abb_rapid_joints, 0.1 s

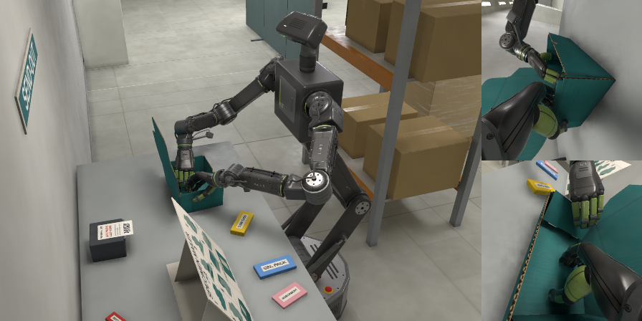R joints 46 16 -47 81 63 -72 -35, 508 -1 17, 2 1 -100, 24 97 1, 59, tips 15 7 124, 20 81 125, 4 81 125, -13 83 122, -28 85 109. L joints 49 56 -67 107 68 -26 -55, 526 160 60, 68 -5 -73, -4 99 -10, 27, tips 9 -28 122, 21 -68 124, 5 -72 124, -12 -77 121, -28 -79 109. Torso joints 460. Base. Camera 793 1599 1119, -25 -81 -53, -95 31 -1
T_ROB_R: MoveAbsJ [46.2,16.1,-47.1,80.8,63.4,-72.0,-35.1], vmax, fine, tool0;
T_ROB_R: g_MoveTo 59.1;
T_ROB_R: Set_thumb [15.2,6.7,123.6];
T_ROB_R: Set_index [20.5,80.9,125.1];
T_ROB_R: Set_middle [4.0,80.7,125.0];
T_ROB_R: Set_ring [-12.5,83.1,121.9];
T_ROB_R: Set_little [-27.7,85.1,109.2];
T_ROB_L: MoveAbsJ [48.9,56.4,-67.0,106.8,68.3,-26.2,-55.5], vmax, fine, tool0;
T_ROB_L: g_MoveTo 26.7;
T_ROB_L: Set_thumb [9.5,-28.1,122.0];
T_ROB_L: Set_index [20.7,-67.5,123.5];
T_ROB_L: Set_middle [4.5,-72.1,123.8];
T_ROB_L: Set_ring [-12.4,-77.1,121.2];
T_ROB_L: Set_little [-27.6,-78.6,109.2];
Set_torso [460.2];
Set_base [0.0,0.0,0.0];

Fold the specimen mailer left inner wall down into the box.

T_ROB_R: MoveAbsJ [45.1,16.1,-47.4,79.7,63.2,-70.9,-36.3], vmax, fine, tool0;
T_ROB_R: g_MoveTo 55.4;
T_ROB_R: Set_thumb [15.2,11.7,124.7];
T_ROB_R: Set_index [20.5,82.2,125.1];
T_ROB_R: Set_middle [4.0,82.0,125.7];
T_ROB_R: Set_ring [-12.5,82.7,121.9];
T_ROB_R: Set_little [-27.6,84.5,109.2];
T_ROB_L: MoveAbsJ [44.9,55.5,-65.8,107.8,55.8,-26.5,-47.5], vmax, fine, tool0;
T_ROB_L: g_MoveTo 0.0;
T_ROB_L: Set_thumb [20.5,-58.1,111.0];
T_ROB_L: Set_index [20.7,-52.5,119.5];
T_ROB_L: Set_middle [4.5,-62.1,121.8];
T_ROB_L: Set_ring [-12.4,-67.1,121.2];
T_ROB_L: Set_little [-27.6,-68.6,109.2];
